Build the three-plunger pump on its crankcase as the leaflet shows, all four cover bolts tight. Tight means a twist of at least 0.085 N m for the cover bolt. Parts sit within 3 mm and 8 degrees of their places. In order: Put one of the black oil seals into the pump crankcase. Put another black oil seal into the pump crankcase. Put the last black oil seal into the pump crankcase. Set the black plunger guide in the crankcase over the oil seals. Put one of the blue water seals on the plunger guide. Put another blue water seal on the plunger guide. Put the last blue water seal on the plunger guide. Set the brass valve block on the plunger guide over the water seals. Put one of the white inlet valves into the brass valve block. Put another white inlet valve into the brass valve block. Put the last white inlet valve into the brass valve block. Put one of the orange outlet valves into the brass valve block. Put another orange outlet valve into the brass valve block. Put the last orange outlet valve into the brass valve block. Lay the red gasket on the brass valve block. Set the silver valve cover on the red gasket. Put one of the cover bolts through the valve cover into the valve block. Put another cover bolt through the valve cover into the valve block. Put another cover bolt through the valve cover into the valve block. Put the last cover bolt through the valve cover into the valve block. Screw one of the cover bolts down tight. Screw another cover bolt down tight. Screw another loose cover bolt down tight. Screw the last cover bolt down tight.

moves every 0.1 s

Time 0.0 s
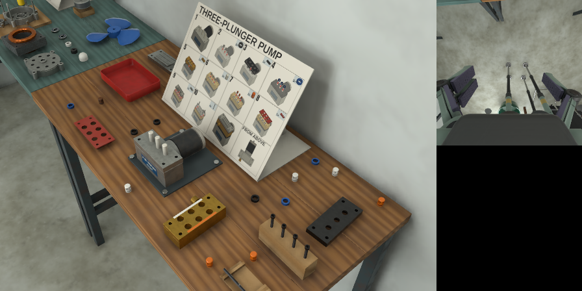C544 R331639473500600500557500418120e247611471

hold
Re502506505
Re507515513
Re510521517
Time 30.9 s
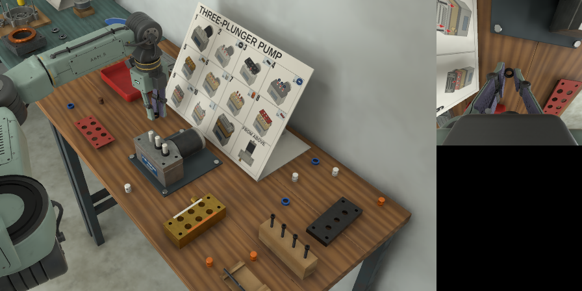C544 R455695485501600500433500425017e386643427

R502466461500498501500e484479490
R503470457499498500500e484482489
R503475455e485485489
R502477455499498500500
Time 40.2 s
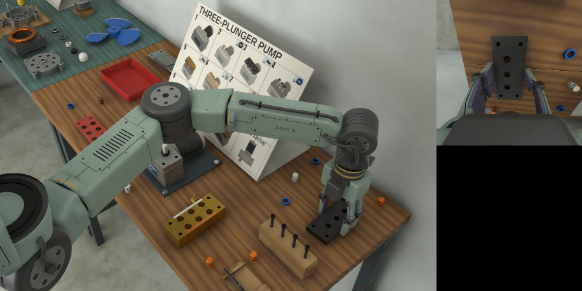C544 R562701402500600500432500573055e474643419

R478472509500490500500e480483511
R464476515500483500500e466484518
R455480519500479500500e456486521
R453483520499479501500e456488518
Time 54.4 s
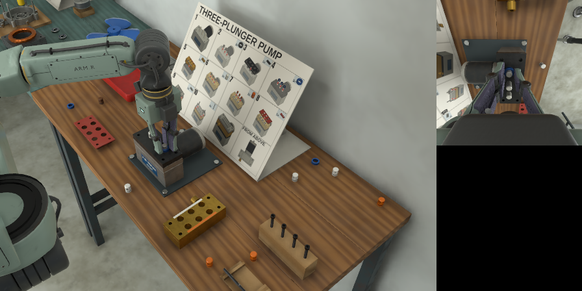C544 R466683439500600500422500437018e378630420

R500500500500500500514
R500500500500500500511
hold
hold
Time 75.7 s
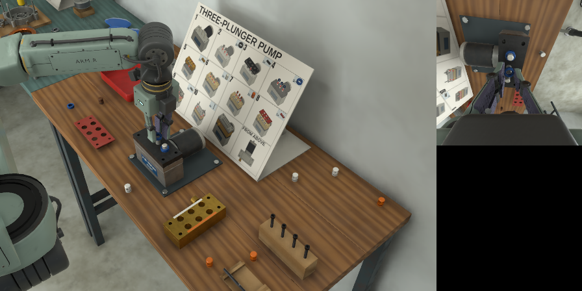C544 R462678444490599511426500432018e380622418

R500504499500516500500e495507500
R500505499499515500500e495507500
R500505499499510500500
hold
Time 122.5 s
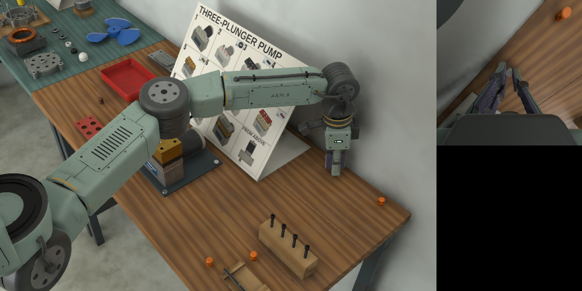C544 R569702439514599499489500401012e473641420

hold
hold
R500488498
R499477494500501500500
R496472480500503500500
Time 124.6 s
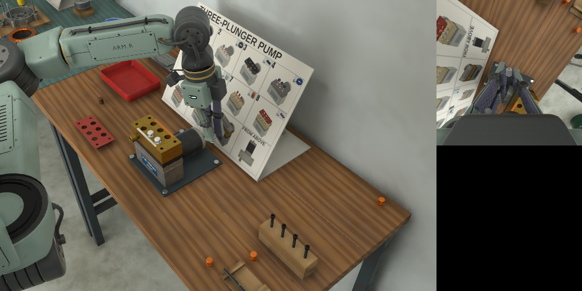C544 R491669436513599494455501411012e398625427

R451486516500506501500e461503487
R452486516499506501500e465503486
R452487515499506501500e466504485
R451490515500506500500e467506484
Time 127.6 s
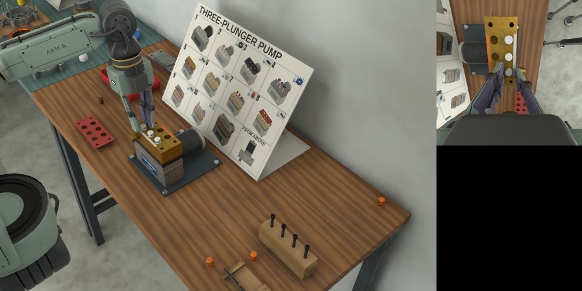C544 R453673448508599489422500437022e369632415

hold
R501493499500500500504
R502481497
R508478486501497501500
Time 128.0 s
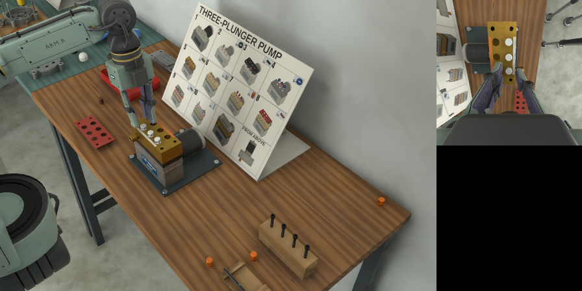C544 R454668447509599490423500437026e370631415

R517484469502494502500e505481498
R524493457503492502500e506479497
R524503453503492503500e508482499
R524509452502492503500e512484502
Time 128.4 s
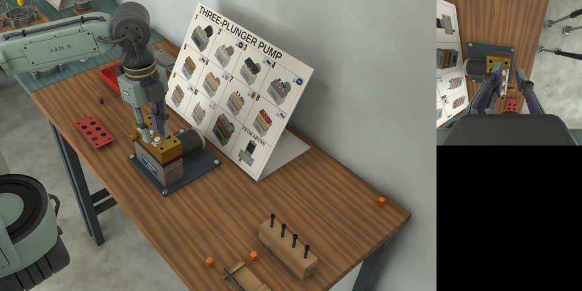C544 R464666429505600495430500428026e373623414

R524511453502492503500e517483504
R525512453502491503500e523491511
R526511453502491502500e530497516
R527511452502492502500e537501520
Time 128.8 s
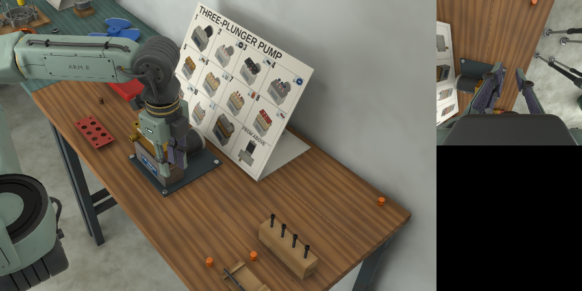C544 R475671409501600500440500420026e383618418

R527512452501492502500e543501520
R527513451500491501500e547505520
R525514452499491500500e548506517
R523517455499492499500e549511515
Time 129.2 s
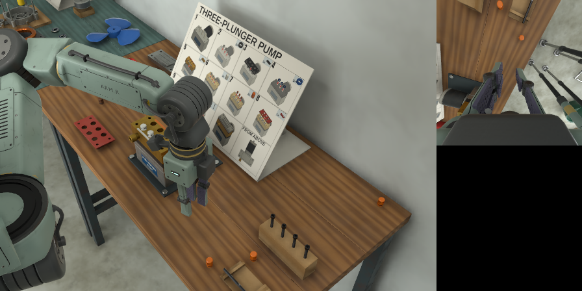C544 R486677388499600501451500413026e403619427

R522523460499492499500e549515513
R518527469499493500500
R511526481500496500500
R505522490500498499500
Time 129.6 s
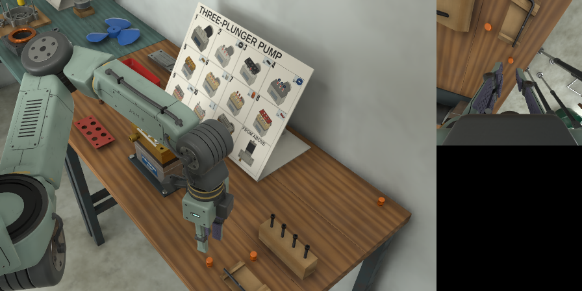C544 R493688376499600501458500409026e421622430

R502518496
R501512499
hold
hold
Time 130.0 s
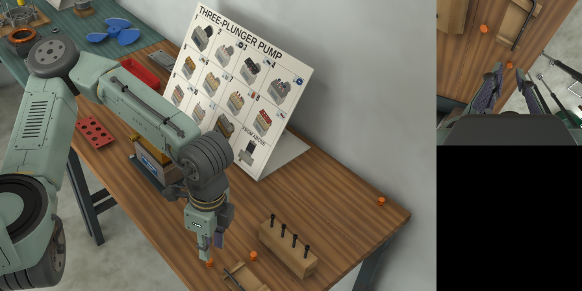C544 R493692376500600500459500409026e423625431

hold
R500508500
R500517500
R500518499e502505502
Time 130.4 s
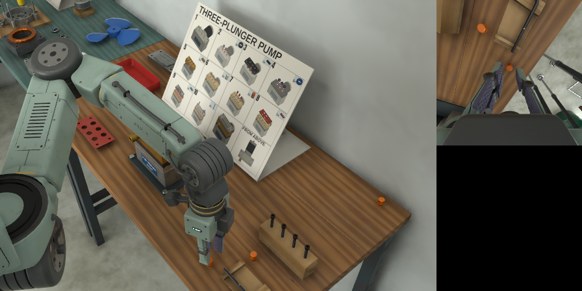C544 R493697375500600500459500409026e423627432

R500513500
R500510500
R499508500
R500507500
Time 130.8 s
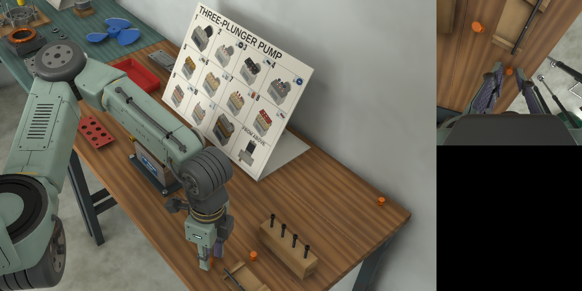C544 R493701375500600500459500409026e424628432

R500505500
hold
hold
R500500500500499500482
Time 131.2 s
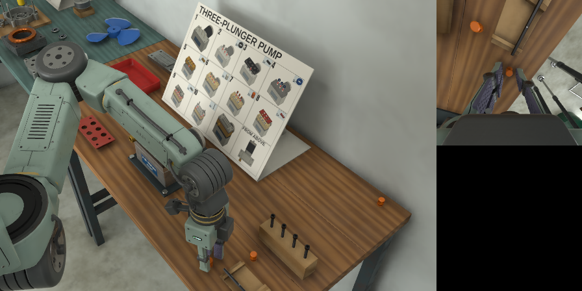C544 R493702375500600500459500409026e424629432

hold
R500500500500500500500
hold
hold
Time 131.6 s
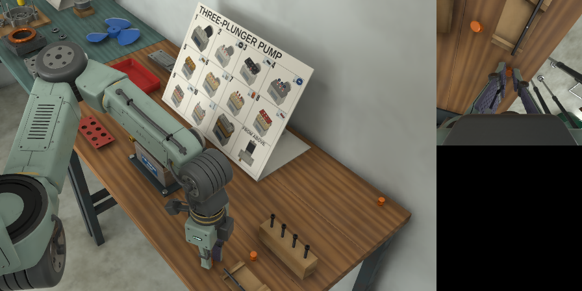C544 R493702375500600500459500409012e424629432

hold
hold
hold
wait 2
R500488501
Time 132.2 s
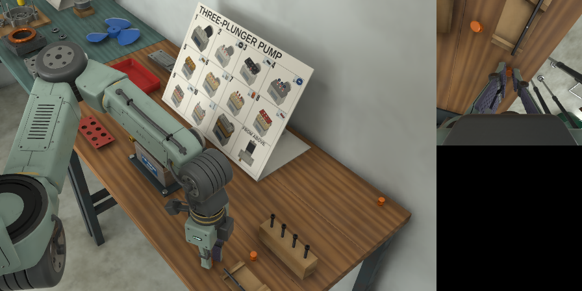C544 R493702375500600500459500409012e424629432

R499475504
R495466513e480487496
R491464524e469489495
R488467535e461494495
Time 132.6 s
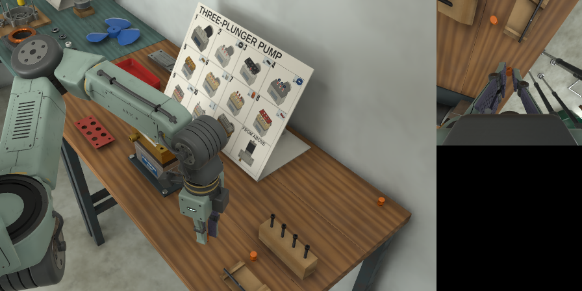C544 R490687383501600500459500409012e415624431

R485474541e460501495
R484479546e461504494
R484483546e466507494
R483484547e469506493
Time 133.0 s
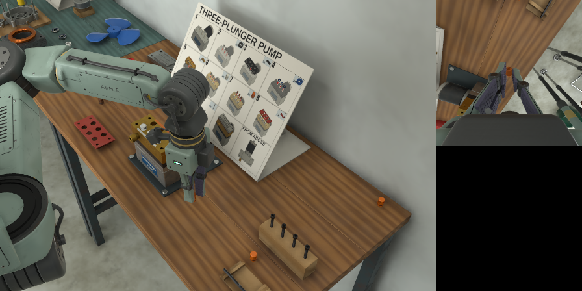C544 R484678402500600500459500409012e399626428

R483485548e472504492
R482484548e476503492
R482484547e480504493
R482485546e483498492
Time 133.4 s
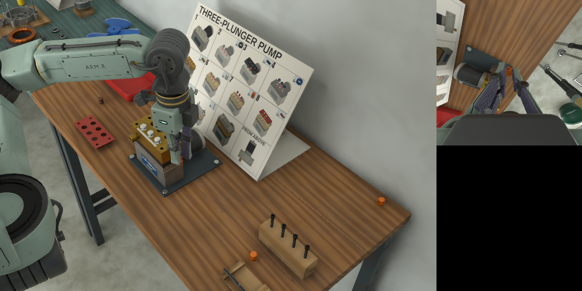C544 R476671422500600499459500409012e388628425

R483487543e485487489
R486490536e489485490
R490494528e494494495
R492497522e496500498
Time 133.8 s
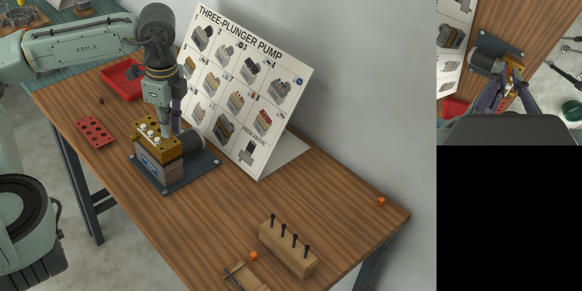C544 R470667436500600500459500409012e383624421

R494500517e497501499
R496503510
R499506504
R500505501
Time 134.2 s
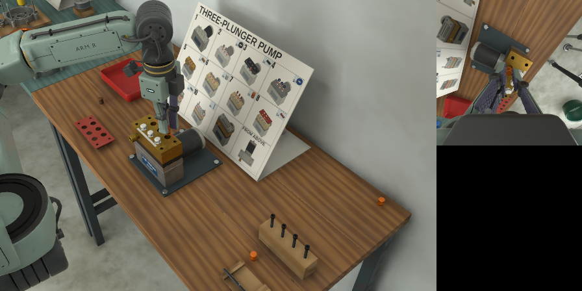C544 R469669440500600500459500409012e382625421

hold
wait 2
R500502500
R500505500500499500500
R499506500500492500500
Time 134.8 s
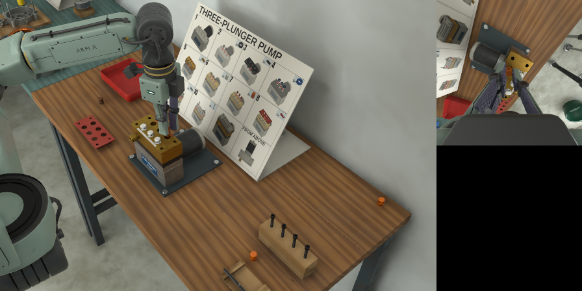C544 R469670440500600500459500409012e382626421

R499505500500485500500
R500504500500482500500e499496498
R500505500500482500500e499494497
R500506500500484500500e499496498
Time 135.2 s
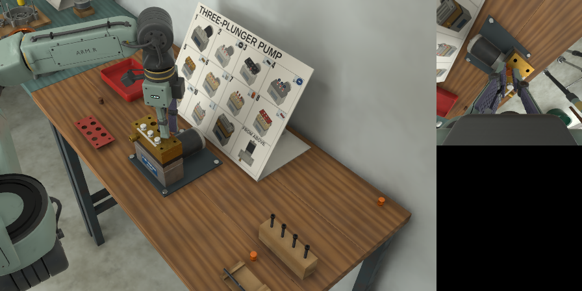C544 R468672440500600500483500401012e381625420

R500505500500488500500e499498499
Re499498499
R500501500500498500500
hold
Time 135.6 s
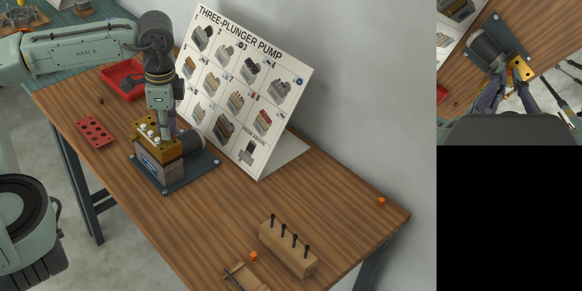C544 R468674440500600500494500400012e381624420

hold
R500500500500500500515
R500500500500500500509
hold
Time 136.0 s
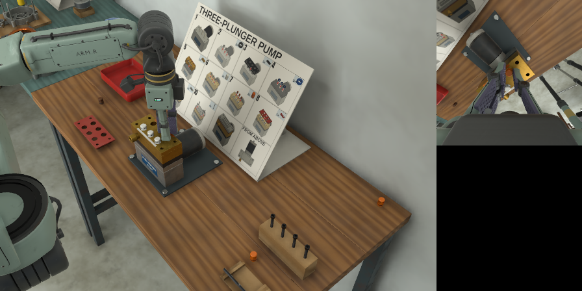C544 R468674440500600500495500400017e381624420

hold
R502494498500500500505
R504483495500499500500
R512483485500496500500
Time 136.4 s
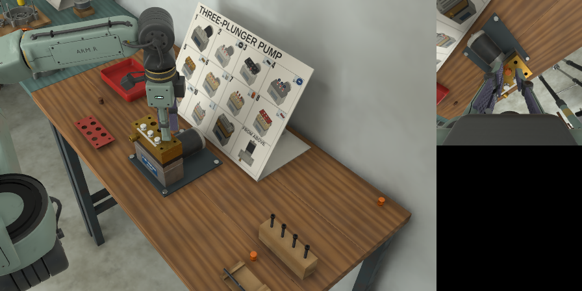C544 R469670439500600500495500400026e382622420

R523493470500492500500e516486503
R531505460500490500500e523485505
R532513457500488500500e526492508
R532517456499488500500e531506514
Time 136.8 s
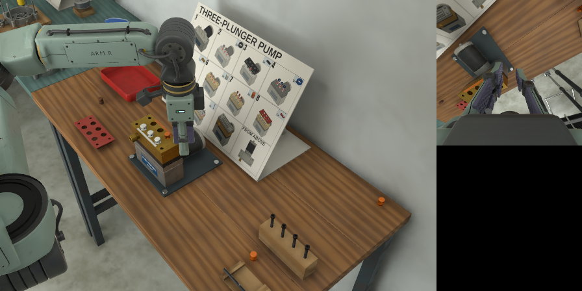C544 R481671424500600501510501400026e391617422

R532518457499488500500e534508515
R533518458500488499500e538503512
R532517459500488499500e541510513
R532517458499488499500e545510511
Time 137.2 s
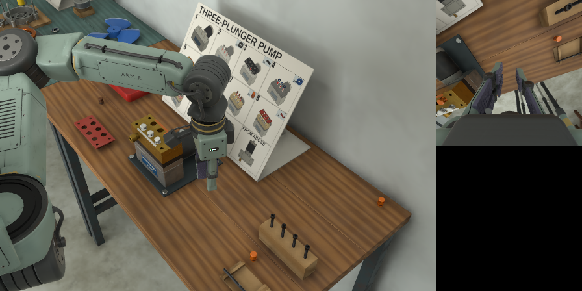C544 R495679406500600501527501404026e408620428

R532517458499488499500e547500504
R531516459500488500500e548498501
R529515461500489500500e549513503
R525514467500491499500e542516502
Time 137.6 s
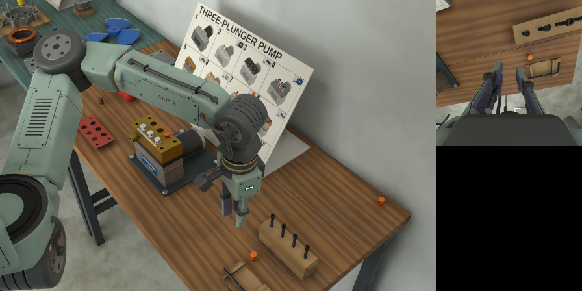C544 R509686388499600500544501410026e430622430

R520514475500494499500e531508499
R514512482500496499500e522503497
R509511488e514503498
R505508493
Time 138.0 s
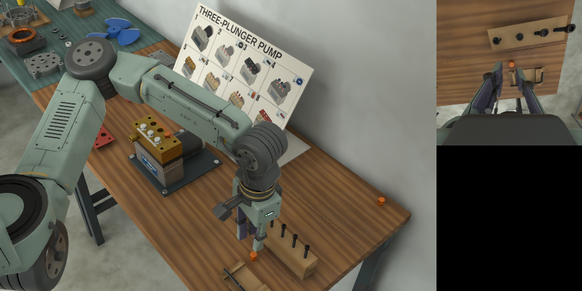C544 R515691379500600501550501413026e441625429

R502503498
hold
hold
R500509500
